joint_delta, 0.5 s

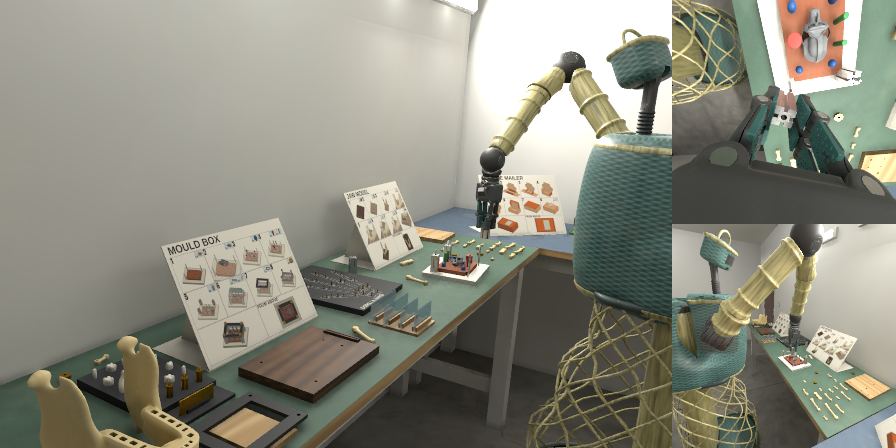R joints 142 20 38 131 -59 -44 0, 524 -56 1041, 0 -1 -100, 96 -27 0, 24. Torso joints 683. Base. Camera -273 1917 1487, 58 -78 -22, -79 -61 4

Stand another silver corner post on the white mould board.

R447430601457499478404476 B500500500
